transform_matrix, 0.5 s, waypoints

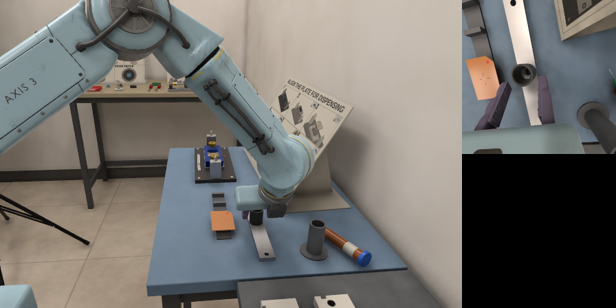R 336 -534 46, 50 1 -87, 2 -100 0, 44. Camera -252 -386 436, 92 -10 -39, -10 -99 2
matrix: 0.866 0.024 0.500 0.336 0.023 -1.000 0.008 -0.534 0.500 0.005 -0.866 0.046; gripper: 0.044

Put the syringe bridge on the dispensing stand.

matrix: 0.863 0.024 0.505 0.352 0.021 -1.000 0.011 -0.532 0.505 0.002 -0.863 0.018
